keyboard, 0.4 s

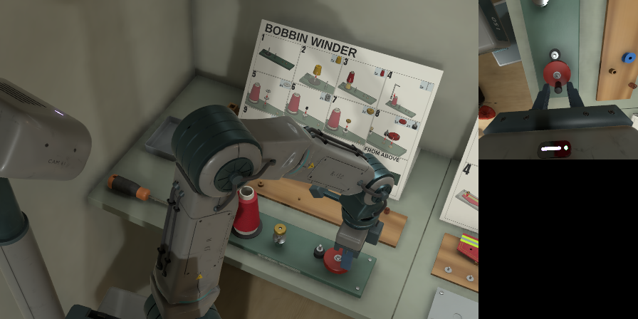R 225 992 703, 0 100 0, 46 0 89, 34. Base. Camera 1046, 1 72 70, 100 -1 0

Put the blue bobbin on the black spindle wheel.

> a1 r30 w6
